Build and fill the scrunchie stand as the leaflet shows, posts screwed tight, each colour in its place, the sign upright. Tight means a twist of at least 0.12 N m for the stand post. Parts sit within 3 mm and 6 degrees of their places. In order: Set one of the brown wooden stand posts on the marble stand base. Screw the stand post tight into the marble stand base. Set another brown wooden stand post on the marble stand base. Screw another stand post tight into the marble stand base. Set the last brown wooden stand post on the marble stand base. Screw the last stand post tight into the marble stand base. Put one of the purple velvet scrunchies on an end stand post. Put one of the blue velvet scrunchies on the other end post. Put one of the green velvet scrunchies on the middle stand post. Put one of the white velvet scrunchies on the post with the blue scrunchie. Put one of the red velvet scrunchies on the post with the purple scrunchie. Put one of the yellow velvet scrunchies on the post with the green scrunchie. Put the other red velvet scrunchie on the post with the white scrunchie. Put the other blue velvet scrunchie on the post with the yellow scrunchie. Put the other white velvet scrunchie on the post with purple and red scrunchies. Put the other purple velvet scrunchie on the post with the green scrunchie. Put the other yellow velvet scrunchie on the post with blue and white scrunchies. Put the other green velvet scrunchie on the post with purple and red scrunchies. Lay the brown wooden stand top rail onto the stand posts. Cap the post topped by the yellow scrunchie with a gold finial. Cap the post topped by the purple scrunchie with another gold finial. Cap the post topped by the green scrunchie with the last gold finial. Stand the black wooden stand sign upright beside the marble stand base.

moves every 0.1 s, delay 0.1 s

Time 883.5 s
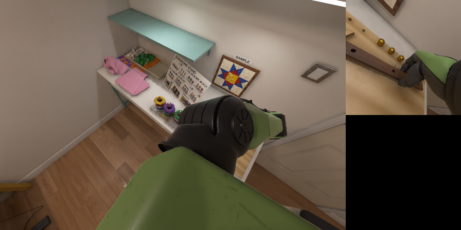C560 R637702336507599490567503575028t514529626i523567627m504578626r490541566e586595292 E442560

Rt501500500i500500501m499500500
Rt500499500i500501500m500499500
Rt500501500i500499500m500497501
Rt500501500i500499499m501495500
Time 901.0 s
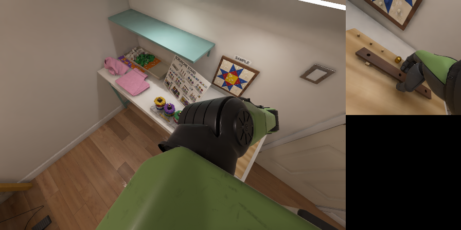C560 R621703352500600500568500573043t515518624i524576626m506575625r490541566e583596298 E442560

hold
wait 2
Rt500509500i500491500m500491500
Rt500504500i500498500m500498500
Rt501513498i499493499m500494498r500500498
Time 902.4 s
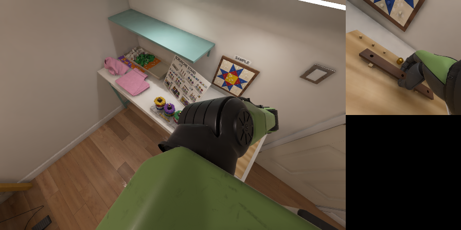C560 R621704353500600500568500573022t516530623i523567625m506567624r490540563e583596298 E442560

Rr500500497
Ri499485495m500487495r500500497
R500497500t502524492i499487496m500489496r500501497
R500491500t502523492i499488496m500490496e501491500
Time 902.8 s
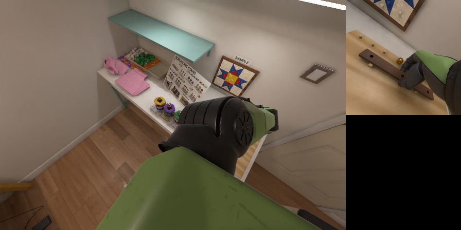C560 R621703353500600500568500573022t515529624i523566625m506566624r490540560e583595298 E442560

R500484499t502521493i499489497r500501497e500484500
R500481499t502519494i499490497m499491497e499482500
R500485499t502518494m499492497r500501498e499485500
R500492500t501518495i499491498r500501499
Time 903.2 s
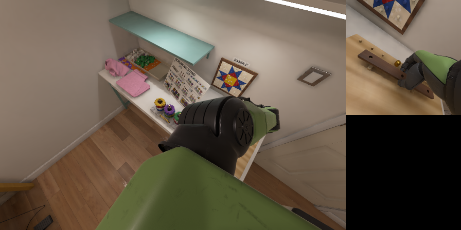C560 R621703353500600500568500573023t515529624i524566625m506566625r490542557e583595298 E442560

Rt501517495r500502499
Rt502519494i499490497
hold
hold
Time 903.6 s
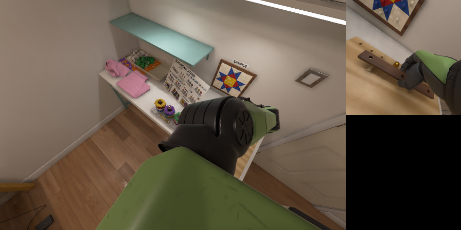C560 R621703353500600500568500573023t515528624i524566625m506566625r490544556e583595298 E442560

R496497497
R492495495499500500500t502520494i498489497m500491497
R485494495498499500500
R478493495498498501500
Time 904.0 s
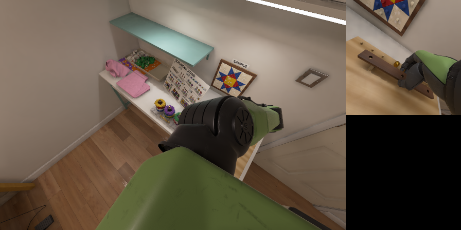C560 R619702351500600499568501573023t515528624i523566625m506566625r490544555e586591298 E442560

R470493495498497501500
R464492495498496500500
R460491495498496500500
R459490495498496500500
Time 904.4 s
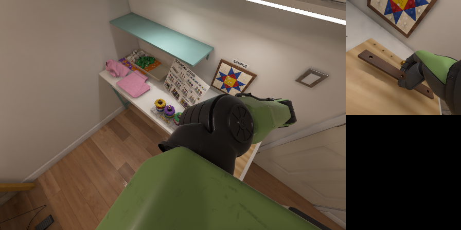C560 R605699350500600496565503576023t515528624i523566625m507566625r490544555e589583301 E442560

R460491496499495500500
R460492497499495500500
R460492497499495500500
R461490498500496500500
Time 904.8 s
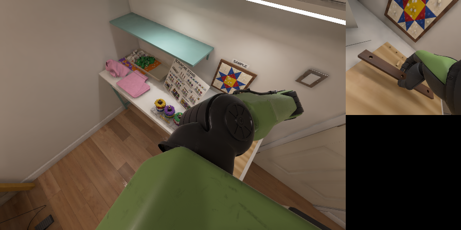C560 R588695348500600495559504581023t515528624i523566625m507566625r490544555e590579305 E442560

R461489499501496500500
R461489500501497500500
R461489503502497500500
R461489505503499500500
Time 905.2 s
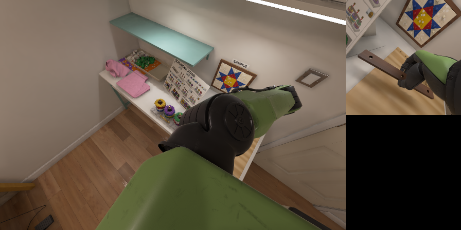C560 R571690348501600497555502584023t515528624i523566625m507566625r490544555e588579308 E442560

R461489508504500499500
R461489511505502499500
R462489513505503500500
R463489515505504500500
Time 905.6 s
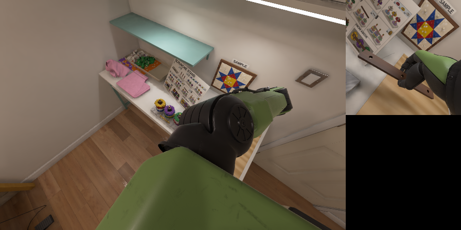C560 R555686352502600503556496583023t515528624i523566625m507566625r490544555e585585309 E442560

R464489516505505500500
R463488516505505501500
R463487516504505501500t503519494i499490497
R462487514502505500500
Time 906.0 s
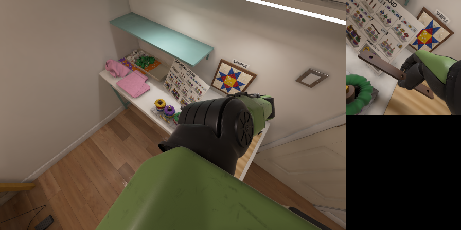C560 R539681359502599510561490579023t515528624i523566625m507566625r490544555e578595309 E442560

R462487513501504500500
R462486512500503501500
R462485512500502501500
R462485511499501501500
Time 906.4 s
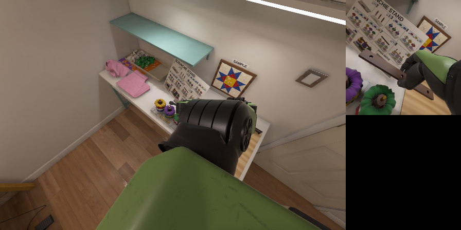C560 R523675365503599512566490575023t516528624i523566625m507566625r490544555e567606310 E442560

R463485510498501501500
R463484510497500501500
R463484509497500501500
R465485509496500502500
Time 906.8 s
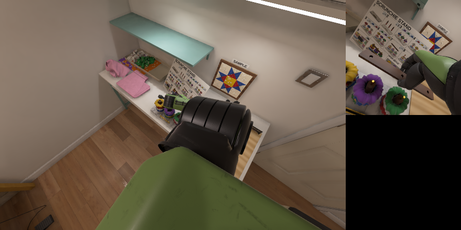C560 R507669369501600508566493574023t516528624i523566625m507566625r490544555e554613313 E442560

R470488508497500502500
R476490506497499502500
R483492504498500501500
R488495503498500501500
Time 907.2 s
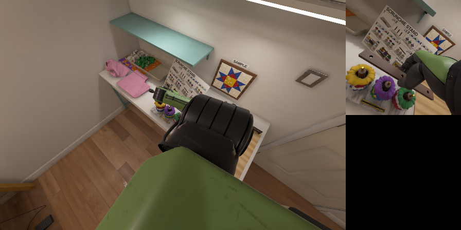C560 R495664372499600503566498575023t516528624i523566625m507566625r490544555e544616315 E442560

R494497502
hold
Rt501519494m499492497
hold
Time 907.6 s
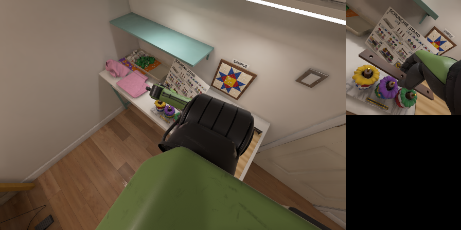C560 R493663373499600502566499575023t516528624i523566625m506566625r490544555e542617316 E442560

hold
hold
R500500498
R500500497499499500500
hold
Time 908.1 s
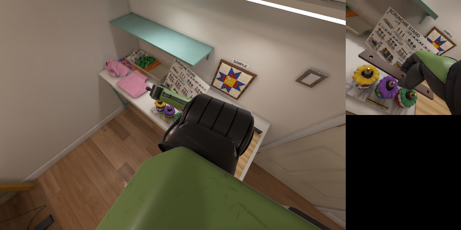C560 R493663372499600502566499575023t515528624i523566625m506566625r490544555e542617315 E442560

hold
R500500500500500500500
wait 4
R500499499
hold
hold
hold
R500502500
R500509500e500508500
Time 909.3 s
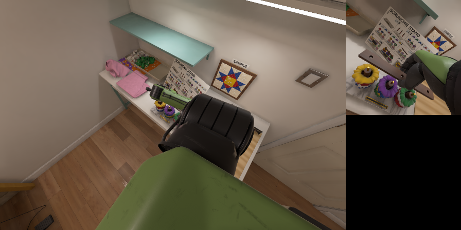C560 R493663372499600502566499575023t515528624i523566625m506566625r490544555e542617315 E442560

R500517499e500517500
R499523499e499523500
R499523500e499523500
R499520500e499522501
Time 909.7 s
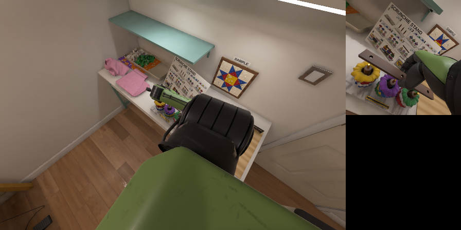C560 R493664372499600502566500575023t515528624i523566625m506566625r490544555e542618315 E442560

R499513500
hold
hold
hold
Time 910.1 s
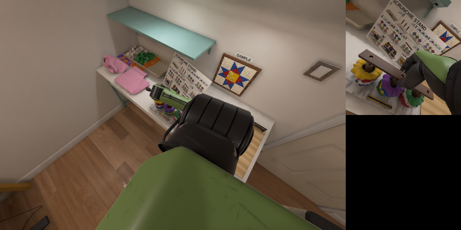C560 R493664372499600502566500575023t515528624i523566625m506566625r490544555e542617315 E442560

hold
hold
R501500500
Rt501519494i499489496
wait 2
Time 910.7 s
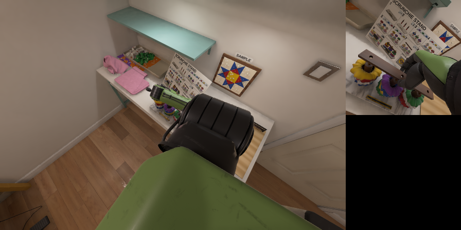C560 R493664372499600502566500575023t515528624i523566625m506566625r490544555e542617315 E442560

R500502500t501520494i498489497e500504501
R500507500t502522493i498488497m500491497e500509501
R500510500e499512501
R499508500e499510500
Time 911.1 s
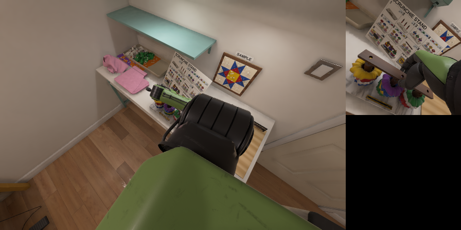C560 R493663372499600502566499575022t514528624i523566625m506566625r490544555e542617315 E442560

Rt502521493
R500504500t502520494
hold
hold
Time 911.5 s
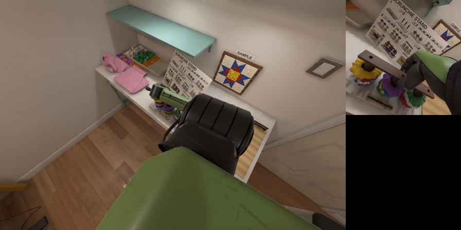C560 R493662372499600502566499575022t514529624i523566625m506566625r490544555e542617316 E442560

R500503500
R500500500t503519494i499489496m500492497e500497499
R499496500e500493499
R500496500
Rt502520494
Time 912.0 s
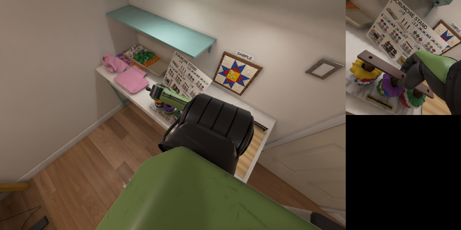C560 R493663372499600502566499575023t515528624i523566625m507566625r490544555e542617315 E442560

Rt502522493i499488497m499491497
R500499500
Rt503522493
Rt503521493
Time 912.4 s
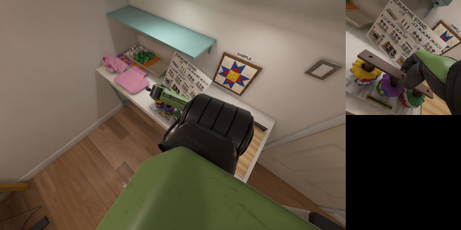C560 R493663372499600502566499575023t515529624i523566625m506566625r490544555e542617315 E442560

R500499500499501500500
R499499501498502499500t503520494
R499499502498502498500t502519494i499489496m500492497
R500500501
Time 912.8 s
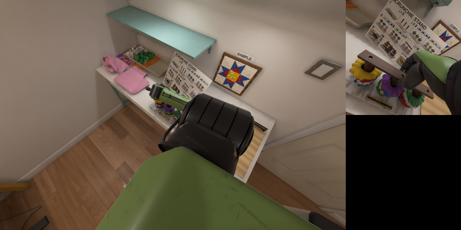C560 R493663372500600500567499574023t515528624i523566625m506566625r490544555e540617316 E442560

Rt502518494
Ri498490497
Rt503520494i498489497
hold
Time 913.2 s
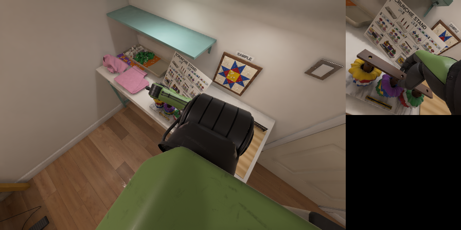C560 R493663372501600500567499574023t515528624i523565625m507566625r490544555e540617316 E442560

R500500500500501500500t503522493i499488497m499491497
hold
R500500499499501500500
Rt502520494i498488496
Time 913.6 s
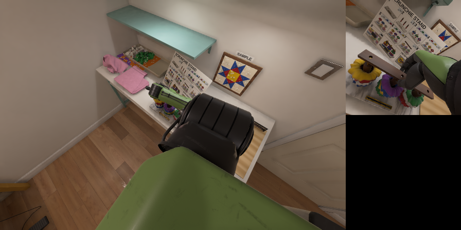C560 R493663372501600500568499573023t515528624i524566625m506566625r490544555e540617316 E442560

hold
R500500500499500500500t502519494i498489496m500492497
Rt502519495i499490497
Rt502518495m500493498
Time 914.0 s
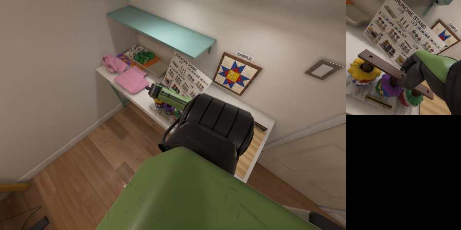C560 R493663372502600499568500573023t515528624i523565625m507566625r490544555e539617316 E442560

R500500499t502519494
hold
hold
Rt502517495m499493497
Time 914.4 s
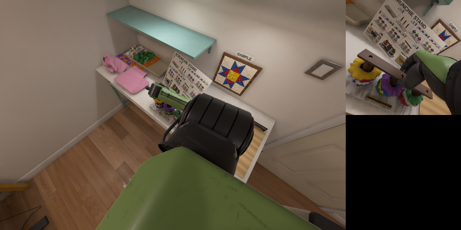C560 R493663372502600499569500573023t515528624i524565625m507566625r490544555e539617316 E442560

hold
hold
hold
hold
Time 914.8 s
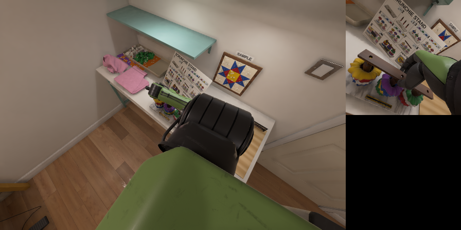C560 R493663372502600499569500573023t515528624i524565625m506566625r490544555e539617316 E442560

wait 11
R500499501500499500500
hold
hold
R499500500500499501500
hold
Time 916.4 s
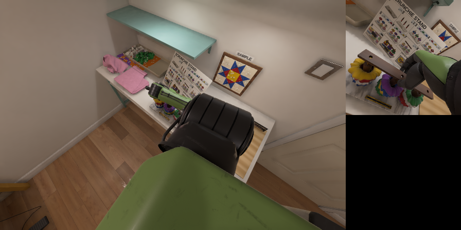C560 R493663372502600499568500574023t515528624i524565625m506566625r490544555e540617316 E442560

hold
R500499500500500500500
hold
hold
R500500500
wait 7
R500500499500499500500
hold
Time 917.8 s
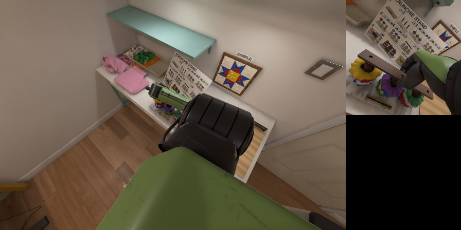C560 R493663372501600499567500574023t515528624i524565625m506566625r490544555e540617316 E442560

hold
R500499500
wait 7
R500502500
R500506500e500505499
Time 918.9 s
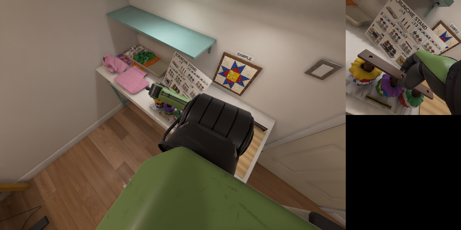C560 R493663372502600499567500575023t515528624i524565625m506566625r490544555e540617316 E442560

R500507499
hold
hold
hold
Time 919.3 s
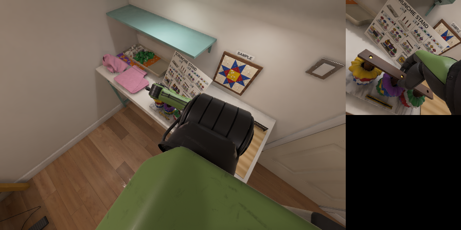C560 R493664372501600499567500575023t515528624i524565625m506566625r490544555e540617316 E442560

R500501500
R500506500e500507501
R500512500e500514501
R499514500e500516501
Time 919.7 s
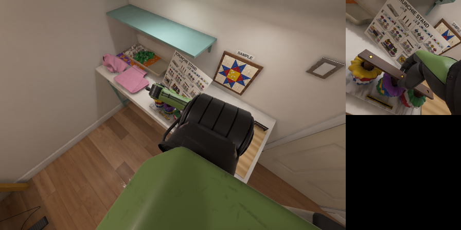C560 R493664372501600499567500575023t515528624i524565625m506566625r490544555e540617316 E442560

R499509500
hold
Rt503518495
hold
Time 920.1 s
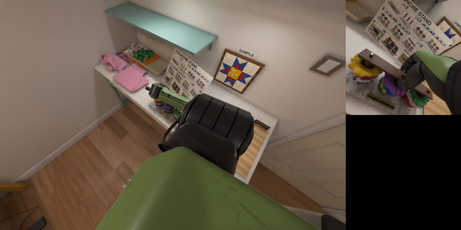C560 R493663372501600499567500575023t515528624i524565625m506566625r490544555e540617316 E442560

hold
hold
R500502500e500504500
R500503500
hold
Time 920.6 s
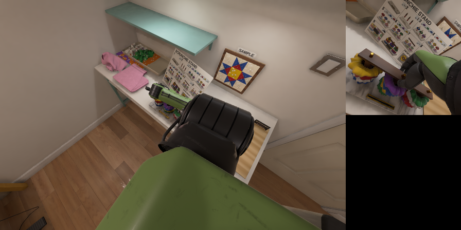C560 R493663373501600499567500575023t516528624i523565625m506566625r490544555e540617316 E442560

Rt502519494i498489497
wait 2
Rt502512497i499493498m500496499
Rt500502500i500499500m500499500
Rt500499500i500501500m500501500
Rt500497500i500502500m500502500
